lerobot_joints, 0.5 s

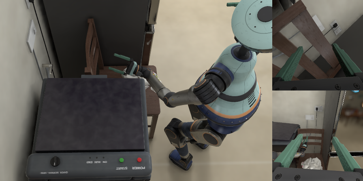R joints 40 55 45 143 -70 90 29, 281 -230 1262, 74 66 -14, 66 -75 -5, 80. L joints 27 2 -30 51 -105 -70 -6, 616 270 869, 74 57 36, 10 -62 78, 80. Torso joints 315. Camera -126 1014 2263, 31 -42 -85, -73 -68 7
{"right_j1.pos": 40.3, "right_j2.pos": 55.3, "right_j3.pos": 45.1, "right_j4.pos": 143.1, "right_j5.pos": -69.9, "right_j6.pos": 90.0, "right_j7.pos": 28.9, "right_grip.pos": 100, "left_j1.pos": 26.6, "left_j2.pos": 2.4, "left_j3.pos": -30.0, "left_j4.pos": 50.5, "left_j5.pos": -105.1, "left_j6.pos": -69.5, "left_j7.pos": -5.7, "left_grip.pos": 99, "t1.pos": 315.3}

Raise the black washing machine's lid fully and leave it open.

{"right_j1.pos": 40.3, "right_j2.pos": 55.3, "right_j3.pos": 45.1, "right_j4.pos": 143.1, "right_j5.pos": -70.0, "right_j6.pos": 90.0, "right_j7.pos": 28.9, "right_grip.pos": 100, "left_j1.pos": 35.1, "left_j2.pos": -2.7, "left_j3.pos": -23.6, "left_j4.pos": 45.5, "left_j5.pos": -97.1, "left_j6.pos": -81.2, "left_j7.pos": -3.6, "left_grip.pos": 99, "t1.pos": 315.3}
